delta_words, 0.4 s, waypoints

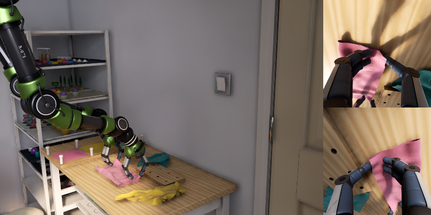R -127 577 1298, 0 100 0, -94 0 -34, 26, tips 0 -22 145, 12 21 146, -12 21 146. L -247 577 1459, 0 100 0, 74 0 68, 26, tips 0 22 145, 12 -21 146, -12 -21 146. Base. Camera 1383, -1 21 98, 100 3 0

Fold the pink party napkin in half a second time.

R right 5 up 22 away 6 tipaway 1 tipright 1 open 1t500500500i500501500m500500500 L right 11 up 20 away 9 tipaway 2 tipright 2 open 1t500500500i500500500m500500500 B500500500
